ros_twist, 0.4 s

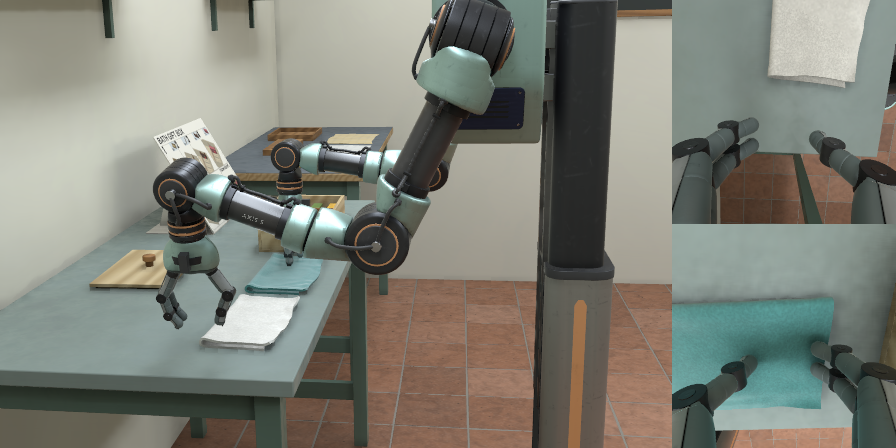R 473 -378 26, -1 1 -100, 1 -100 -1, 53, tips 0 -35 145, 12 34 147, -12 34 147. L 512 198 85, -1 -17 -98, -100 -1 1, 50, tips 0 34 146, 12 -33 147, -12 -33 147. Base. Camera 83 1461 563, 15 -96 -24, -99 -15 -2

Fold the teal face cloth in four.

right_twist: {linear: {x: 0.000, y: 0.000, z: -0.015}, angular: {x: 0.00, y: 0.00, z: 0.00}}
right_gripper: {position: 0.052}
right_thumb: {thumb_x: 0.000, thumb_y: 0.000, thumb_z: 0.000}
right_index: {index_x: 0.000, index_y: 0.000, index_z: 0.000}
right_middle: {middle_x: 0.000, middle_y: 0.000, middle_z: 0.000}
left_twist: {linear: {x: 0.000, y: 0.000, z: 0.000}, angular: {x: 0.00, y: 0.00, z: 0.00}}
left_gripper: {position: 0.050}
left_thumb: {thumb_x: 0.000, thumb_y: 0.000, thumb_z: 0.000}
left_index: {index_x: 0.000, index_y: 0.000, index_z: 0.000}
left_middle: {middle_x: 0.000, middle_y: 0.000, middle_z: 0.000}
cmd_vel: {linear: {x: 0.000, y: 0.000}, angular: {z: 0.000}}
